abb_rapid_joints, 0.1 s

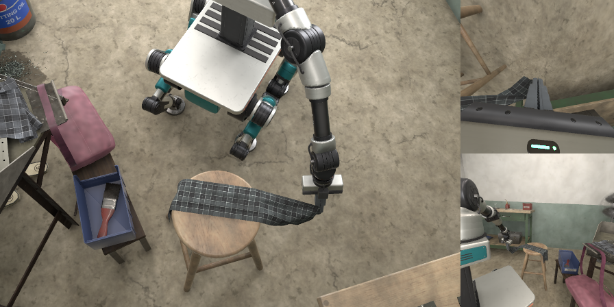R joints -62 101 -19 36 33 27 13, 424 580 38, 18 26 -95, -47 87 15, 2. Torso joints 8. Camera 1004 436 1525, -37 -14 -92, -48 88 6
MoveAbsJ [-61.5,101.0,-19.1,35.7,33.2,27.4,13.5], vmax, fine, tool0;
g_MoveTo 1.9;
Set_torso [8.1];

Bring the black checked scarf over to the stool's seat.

g_MoveTo 41.9;
